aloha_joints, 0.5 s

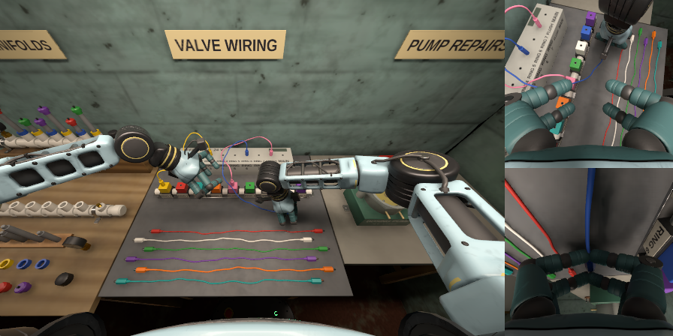R joints 81 23 -107 98 76 -96 86, 406 -140 25, -6 -42 -90, 99 -15 0, 0, tips 18 -7 106, 19 8 106, -19 4 109, -19 -5 109. L joints 93 67 -97 123 106 -48 63, 437 104 194, 16 -64 -75, -97 -25 0, 39, tips 19 27 112, 19 -27 112, -19 -27 112, -19 27 112. Torso joints 693. Base. Head 0 49. Camera 132 1 590, 66 0 -75, 0 -100 0
[1.623, 1.171, -1.692, 2.141, 1.852, -0.836, 1.098, 0.35, 0.019, 0.027, 0.112, 0.019, -0.027, 0.112, -0.019, -0.027, 0.112, -0.019, 0.027, 0.112, 1.408, 0.410, -1.867, 1.704, 1.330, -1.677, 1.508, 0.00, 0.018, -0.007, 0.106, 0.019, 0.008, 0.106, -0.019, 0.004, 0.109, -0.019, -0.005, 0.109, 0.693, 0.000, 0.000, 0.000, -0.001, 0.850]

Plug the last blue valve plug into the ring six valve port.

[1.471, 1.200, -1.622, 2.139, 2.056, -0.602, 0.845, 0.35, 0.019, 0.028, 0.112, 0.019, -0.027, 0.112, -0.019, -0.027, 0.112, -0.019, 0.028, 0.112, 1.492, 0.609, -1.700, 1.885, 1.444, -1.623, 1.391, 0.00, 0.018, 0.007, 0.093, 0.019, -0.013, 0.083, -0.019, -0.020, 0.080, -0.019, 0.019, 0.079, 0.693, 0.000, 0.000, 0.000, -0.002, 0.850]
